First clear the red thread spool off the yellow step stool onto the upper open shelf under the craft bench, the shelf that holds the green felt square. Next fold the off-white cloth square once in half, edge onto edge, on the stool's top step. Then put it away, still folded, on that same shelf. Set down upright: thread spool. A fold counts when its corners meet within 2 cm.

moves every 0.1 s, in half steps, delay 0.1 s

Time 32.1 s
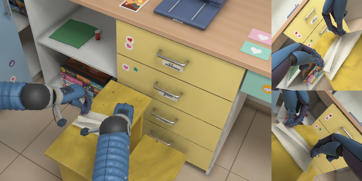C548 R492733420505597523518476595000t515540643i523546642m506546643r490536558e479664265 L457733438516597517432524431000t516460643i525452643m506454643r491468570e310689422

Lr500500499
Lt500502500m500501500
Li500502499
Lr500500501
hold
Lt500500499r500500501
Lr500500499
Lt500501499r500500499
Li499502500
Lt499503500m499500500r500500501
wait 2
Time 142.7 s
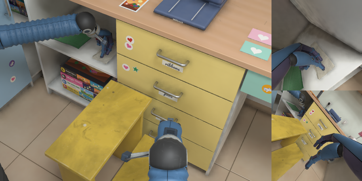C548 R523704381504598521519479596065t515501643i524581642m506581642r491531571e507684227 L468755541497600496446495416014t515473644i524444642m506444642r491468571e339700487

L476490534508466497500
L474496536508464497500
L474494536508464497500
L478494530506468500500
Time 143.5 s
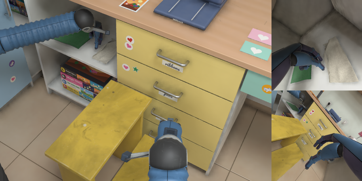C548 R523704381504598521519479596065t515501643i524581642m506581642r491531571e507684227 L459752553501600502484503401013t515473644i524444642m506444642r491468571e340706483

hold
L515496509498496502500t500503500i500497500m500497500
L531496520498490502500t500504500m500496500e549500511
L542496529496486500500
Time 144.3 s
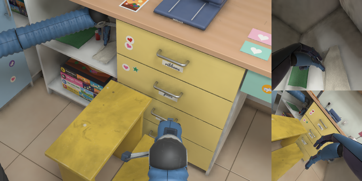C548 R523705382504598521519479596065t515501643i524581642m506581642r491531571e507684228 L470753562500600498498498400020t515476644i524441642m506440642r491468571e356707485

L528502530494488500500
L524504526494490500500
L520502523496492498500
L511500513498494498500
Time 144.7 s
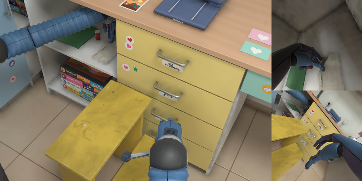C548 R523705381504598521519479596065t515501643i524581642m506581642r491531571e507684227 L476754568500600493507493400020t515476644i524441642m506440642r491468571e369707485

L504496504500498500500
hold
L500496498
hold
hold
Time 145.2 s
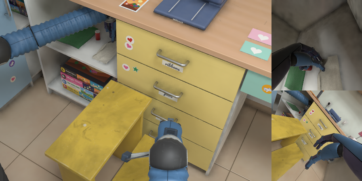C548 R523705381504598521519479596065t515501643i524581642m506581642r491531571e507684227 L477754569500600493508493401020t515476644i524441642m506440642r491468571e372707485

hold
hold
hold
L498496500
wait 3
L500504498
L500512498
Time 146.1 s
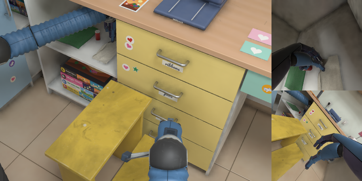C548 R523705382504598521519479596065t515501643i524581642m506581642r491531571e507684227 L477754569500600493508493401020t515476644i524441642m506440642r491468571e372707485

L500514498
L502512500
L502506500
L500500498
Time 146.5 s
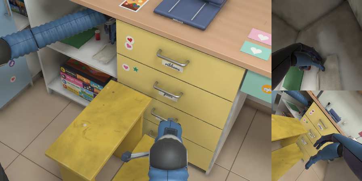C548 R523705381504598521519479596065t515501643i524581642m506581642r491531571e507684227 L477757569500600492508492401020t515476644i524441642m506440642r491468571e372708485

hold
hold
hold
hold
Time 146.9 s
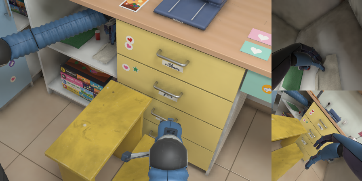C548 R523705381504598521519479596065t515501643i524581642m506581642r491531571e507684227 L477758569500600493508493401020t515476644i524441642m506440642r491468571e372708485

hold
L500498500
L500500500
L502500498
hold
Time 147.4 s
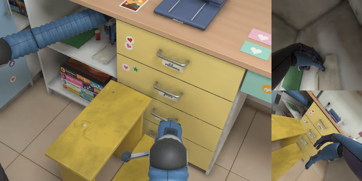C548 R523705381504598521519479596065t515501643i524581642m506581642r491531571e507684227 L477758569500600493508493401020t515476644i524441642m506440642r491468571e372708484

L500498498
hold
hold
Li499499500
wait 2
L500500500
hold
L500500498
Li501499500
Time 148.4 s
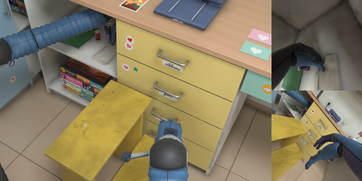C548 R523705381504598521519479596065t515501643i524581642m506581642r491531571e507684227 L477759569500600493508493401021t515476644i523441642m506440642r491468571e372708484

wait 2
Lt500497500i500503500m500503500
Lt500495500i500504500m500505500
Li500504500m500505500
Lt500495500i500504500m500505500
Lt500495500i500504500m500505500
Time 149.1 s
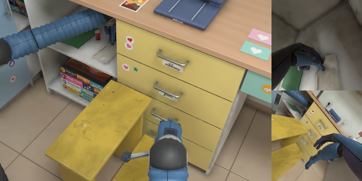C548 R523705381504598521519479596065t515501643i524581642m506581642r491531571e507684227 L477759569500600492508492401015t515474644i524444642m506445642r491468571e372708484

Lt500495500i500504500m500505500
Lt500495500i500505500m500505500
Lt500495500i500505500m500505500
Lt501495500i500505500m500505500
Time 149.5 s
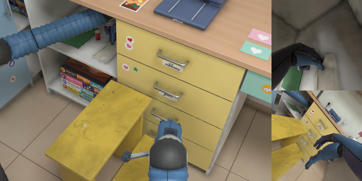C548 R523705381504598521519479596065t515501643i524581642m506581642r491531571e507684227 L477759569500600492508492401006t514472644i524450642m506451642r491468571e372708484

Li500505500m500505500
Lt501495500i500505500m500505500
Li499505500
hold
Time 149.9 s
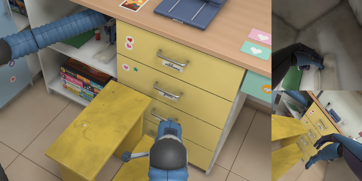C548 R523705381504598521519479596065t515501643i524581642m506581642r491531571e507684227 L477759569500600492508492401000t514470644i524456642m506457643r491468571e372708484

Li499502499m500503498
Lt501490500i499504498m499505497r500500497
Lt501485499i498506497m499507496r500500496
Lt501484499
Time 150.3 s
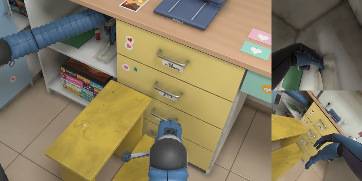C548 R523705381504598521519479596065t515501643i524581642m506581642r491531571e507684228 L477759569500600492508492401000t515470644i524458642m506458643r491468570e372708484

Lm500507496r500499496
hold
Lr500499496
Lr500499497
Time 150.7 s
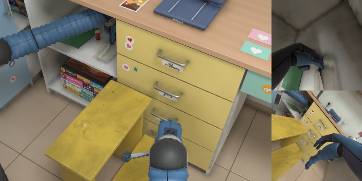C548 R523705381504598521519479596065t515501643i524581642m506581642r491531571e507684227 L477759569500600492508492401000t514469644i524458642m507458643r491467565e372708484

L500492498504500500500r500499497
L498482498510502499500r500499497
L494472498514504501500r500499497
L492468499518504501500r500499497
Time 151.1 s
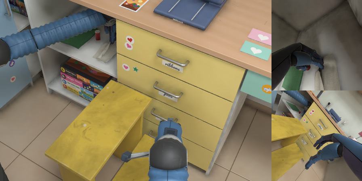C548 R523705382504598521519479596065t515501643i524581642m506581642r491531571e507684228 L476757569500600496508496400000t515469644i524458642m507458643r491466561e371708484

L492468503522504501500r500498498
L494472502522504501500
L496478502516504501500
L498488502
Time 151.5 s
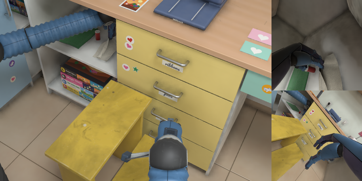C548 R523704381504598521519479596065t515501643i524581642m506581642r491531571e507684227 L475751570500599510505510401000t515469644i524458642m507458643r491464558e365707485

hold
hold
hold
L500496498t501485499
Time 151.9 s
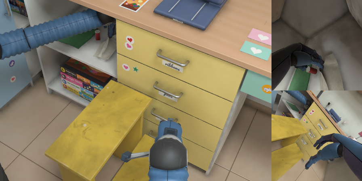C548 R523705381504598521519479596065t515501643i524581642m506581642r491531571e507684227 L475750571500599513503513401000t515468644i524458642m507458643r491464557e364707486

hold
hold
hold
hold
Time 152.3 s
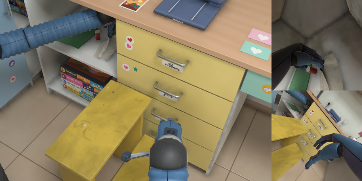C548 R523705381504598521519479596065t515501643i524581642m506581642r491531571e507684227 L475750570500599513503513401000t515468644i524458642m507458642r491464557e364707486

hold
hold
hold
hold
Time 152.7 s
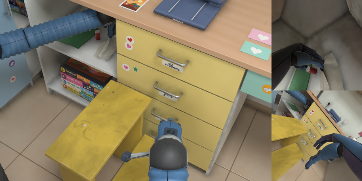C548 R523705381504598521519479596065t515501643i524581642m506581642r491531571e507684227 L475750570500599513503513401000t515467644i524458642m507459642r491464557e364707486

hold
hold
hold
L501498510514504501500
L503498522526508500500
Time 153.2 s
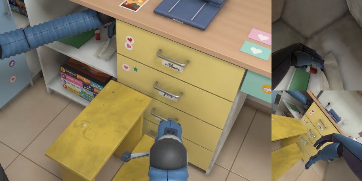C548 R523705381504598521519479596065t515501643i524581642m506581642r491531571e507684227 L475750571500599514503514401000t515467644i524458642m507459642r491464557e364707486

L504498526532510500500
L504498524530510500500
L503504516522508501500
L502510506514506501500e494502498
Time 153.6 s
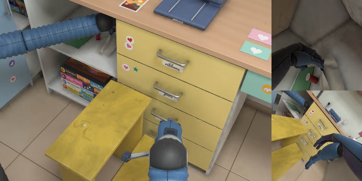C548 R523705381504598521519479596065t515501643i524581642m506581642r491531571e507684227 L475750577501594535496535406000t515467644i524458642m507459642r491464557e361706486

L502514494504502500500e498504498
L501514488494500500500
L501510486488496499500
L499508484484494499500
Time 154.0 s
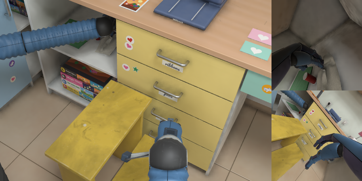C548 R523705381504598521519479596065t515501643i524581642m506581642r491531571e507684227 L476753576501594535495535407000t515467644i524458642m507459642r491464557e360707486

L499508484482496501500
L499506484482496501500
L501504484480494501500
L501502484478494499500
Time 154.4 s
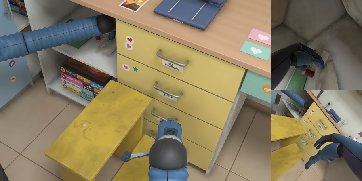C548 R523705381504598521519479596065t515501643i524581642m506581642r491531571e507684227 L475756573500597525498525403000t515467644i524458642m507459642r491464557e362708485

L501502486476494500500
L499504484474492500500
L501504484472492500500
L501502486474494500500
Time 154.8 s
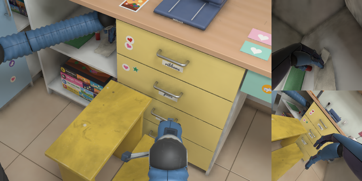C548 R523705381504598521519479596065t515501643i524581642m506581642r491531571e507684227 L475757568500600505504505400000t515467644i524458642m507459642r491464557e366709484

L499500492484496499500
hold
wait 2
Lt501489499i498504497m499504497r500501501
Lt501497500i499496499m499495499r500503505
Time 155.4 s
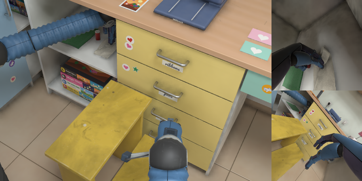C548 R523705381504598521519479596065t515501643i524581642m506581642r491531571e507684227 L475758566500600495506495400000t515467644i524458642m507459642r491464558e369709484

Lt500506500i500487500m500486500r500501508
Lt500510500i500485500m500484500r500503510
Lt500511500i500487500m500487501r500502508
Lt500509500
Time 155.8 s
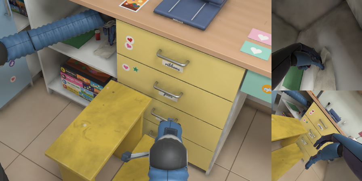C548 R523705381504598521519479596065t515501643i524581642m506581642r491531571e507684227 L475758566500600495506495400013t515472644i524444642m506444642r491467567e369709484

Li500499500m500499500
hold
Lt500499500i500499500
Lt500493500i500501499m500502499r500500499
Lt500487500i499503499m500505498r500500496
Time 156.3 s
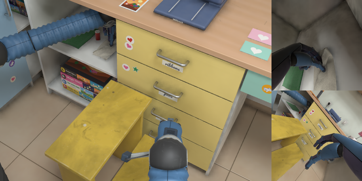C548 R523705381504598521519479596065t515501643i524581642m506581642r491531571e507684227 L475758566500600495506495400022t515478644i524441642m506441642r491468570e369709484

Lt501486500i499505499m500506498
L500490498504500500500t500491500r500500496
L500478498508500501500t500497499i500503500m500503500r500499496
L500470500512500501500t500501500m500501501e492490507
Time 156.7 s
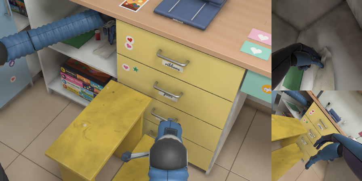C548 R523705381504598521519479596065t515501643i524581642m506581642r491531571e507684227 L475758566500600496506496400003t515464645i523445641m506447640r491468566e368709484

L500466504514500501500t500502500i501502501r500499497
L501472512512500501500m500501501
L502484524510500501500t500502500r500500501
L499490538508500501500t500508500i500497501m500495501r500501507
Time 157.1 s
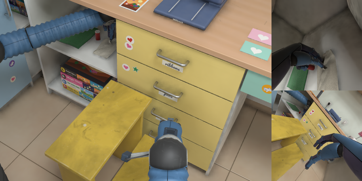C548 R523704381504598521519479596065t515501643i524581642m506581642r491531571e507683227 L475752568500600505507505400003t515465644i524447642m506448641r491467562e366707485

L493492547508500501500t500510500i500494501m500492501r500501507
L485494547508500501500r500501506
L477496542508500499500i500497500
L472496536506500500500
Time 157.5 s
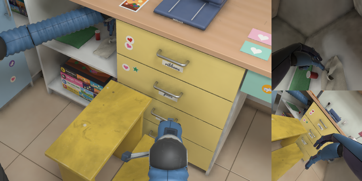C548 R523705382504598521519479596065t515501643i524581642m506581642r491531571e507683227 L474751578498599511506511401017t515474644i524442643m506442642r491468569e368704487

L474496528504500500500
L483496519
L491498509502500500500
hold
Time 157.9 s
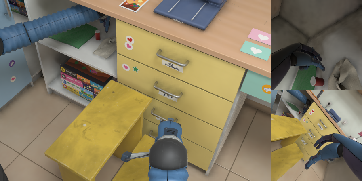C548 R523705381504598521519479596065t515501643i524581642m506581642r491531571e507683227 L469751584499599513506513401019t515475644i524441642m506441642r491469571e365703488

L500496498
hold
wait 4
L502496498
hold
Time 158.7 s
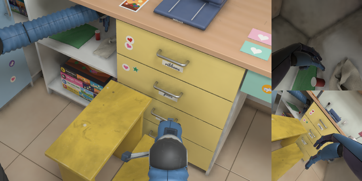C548 R523705382504598521519479596065t515501643i524581642m506581642r491531571e507683227 L468751585499599514506514401019t515475644i524441642m506441642r491469571e365703488

hold
hold
L514502497492488499500t500502500i500498500m500499500
L526508496484478497500e566504498
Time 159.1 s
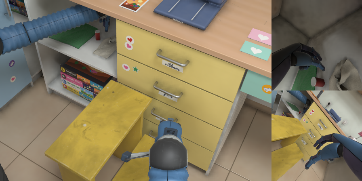C548 R523705381504598521519479596065t515501643i524581642m506581642r491531571e507683227 L469751585499599513507513401019t515475644i524441642m506441642r491469571e365703488

L534510496480476497500
L528510496480476497500
L522510493484478495500
L513514489488484497500
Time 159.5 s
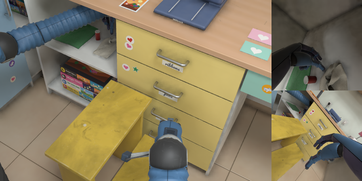C548 R523705382504598521519479596065t515501643i524581642m506581642r491531571e507684228 L475754583500600498525498403022t515477644i524439642m506440642r491469571e379703487

L507512489492490499500
L507510487494494498500
R500498500 L505506486
L505502486
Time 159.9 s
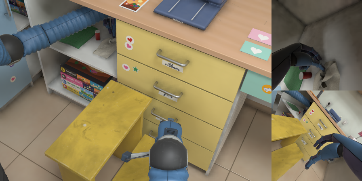C548 R523705381504598521519479596065t515501643i524581642m506581642r491531571e507684227 L477757580502600492532492406022t515477644i524439642m506440642r491469571e384704486

L503500490
R500498498
hold
hold
hold
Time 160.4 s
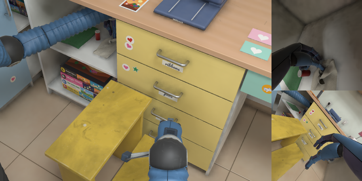C548 R523705382504598521519479596065t515501643i524581642m506581642r491531571e507684228 L477758579502600492532492406022t515477644i524439642m506440642r491469571e384706485

hold
L498494500
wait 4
L500498498
L500500498
L500502498
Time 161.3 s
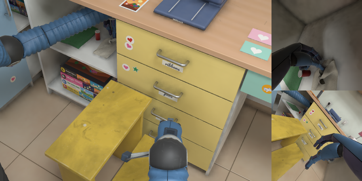C548 R523705382504598521519479596065t515501643i524581642m506581642r491531571e507684228 L477758579502600492532492406022t515477644i524439642m506440642r491469571e384705485

hold
L500500500
L500502500
hold
Lt500501500
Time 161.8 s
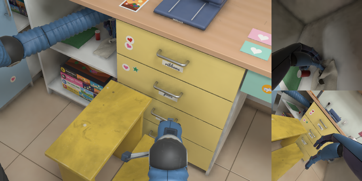C548 R523705382504598521519479596065t515501643i524581642m506581642r491531571e507684228 L477759579502600493532492406022t515477644i523440642m506440642r491469571e384706485

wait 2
Lt500498500i500501501m500502500
Lt500495500i500504501m500505500
Li500504500m500505500
Lt500495500i500505500m500505500
Lt500495500i500505500m500505500
Li500505500m500505500
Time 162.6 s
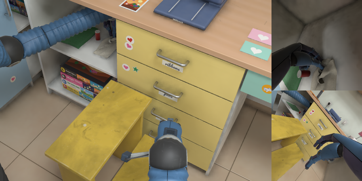C548 R523705382504598521519479596065t515501643i524581642m506581642r491531571e507684228 L477759579502600493532492406013t515474644i523445642m506445642r491469571e384706485

Lt500496500i500505500m500505500
Lt500496500i500505500m500505500
Li500505500m500505500
L500502498t500496500i500505500m500506500
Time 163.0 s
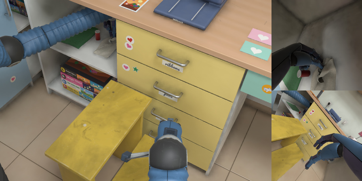C548 R523705382504598521519479596065t515501643i524581642m506581642r491531571e507684228 L477759579502600492532492406004t515471644i523451642m506452642r491469571e384706485

Li500505500m500506500
Lt500496500i500505500
L500500498
Lt500499500i500501500m500502499
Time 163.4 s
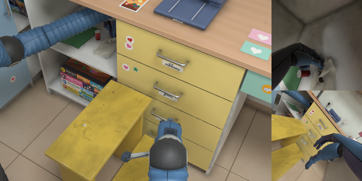C548 R523705382504598521519479596065t515501643i524581642m506581642r491531571e507684228 L477759579503600492532492406000t514470644i524457642m506457643r491469571e385706485

Lt501493499i499502498m500504497r500500499
Lt501488499i498504497m499506496r500500496
Lt501485499i498506497m499507496
Lm499508496r500500496
Lr500499496
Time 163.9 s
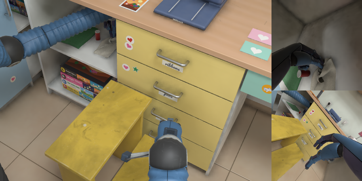C548 R523705382504598521519479596065t515501643i524581642m506581642r491531571e507684228 L477759579502600492532492406000t514469644i524459642m506458643r491468567e385706485

Lt501485499
Lr500499497
L500496498r500499497
L500492498r500499497
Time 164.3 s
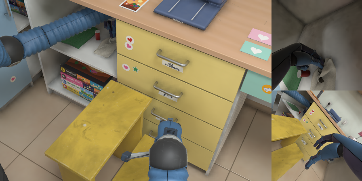C548 R523705382504598521519479596065t515501643i524581642m506581642r491531571e507684228 L477759579502600492532492406000t515469644i524459642m507458643r491467562e385706485

L500486498r500499497
L500482498r500499497
L500478498r500498498
L500478498
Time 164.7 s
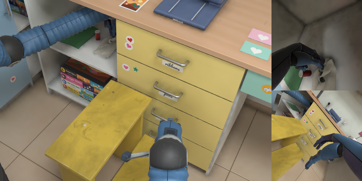C548 R523705382504598521519479596065t515501643i524581642m506581642r491531571e507684228 L477757579502600492532492406000t515469644i524459642m507458643r491466558e384705485

L500480500
hold
L500494498
hold
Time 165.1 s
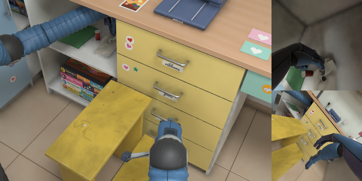C548 R523705382504598521519479596065t515501643i524581642m506581642r491531571e507684227 L477754579502600492532492406000t515469644i524459642m507458643r491464558e384705486

hold
L500494502514504503500
L500490506529510508500
L500490506535512510500
L502490506535512508500
